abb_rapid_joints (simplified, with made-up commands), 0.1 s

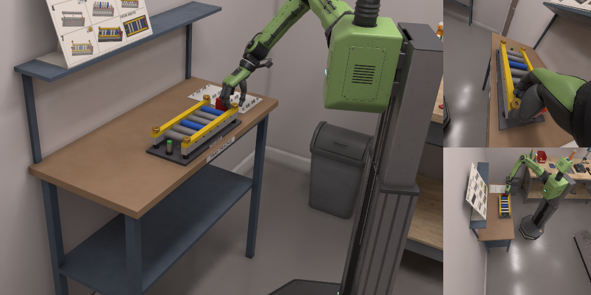R joints -51 106 98 19 82, 407 -388 86, -4 12 -99, 81 58 4, 38, tips 15 20 125, 24 73 125, 6 73 125, -10 40 66. Torso joints 782. Base. Camera 319 1519 964, 6 -87 -49, -99 -9 5
MoveAbsJ [-50.8,105.8,98.4,19.3,82.0], v10, fine, tool0;
g_MoveTo 37.8;
Set_thumb [14.7,20.2,124.5];
Set_index [23.9,73.1,125.2];
Set_middle [6.5,73.0,125.2];
Set_ring [-9.9,40.2,65.6];
Set_torso [781.7];
Set_base [0.0,0.0,0.0];

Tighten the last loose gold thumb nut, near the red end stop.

MoveAbsJ [-50.7,105.9,98.4,19.4,82.0], v40, fine, tool0;
g_MoveTo 38.1;
Set_thumb [14.6,19.6,124.7];
Set_index [23.2,73.2,125.0];
Set_middle [6.5,72.9,125.3];
Set_ring [-9.9,40.2,65.5];
Set_torso [791.8];
Set_base [0.1,0.0,0.0];
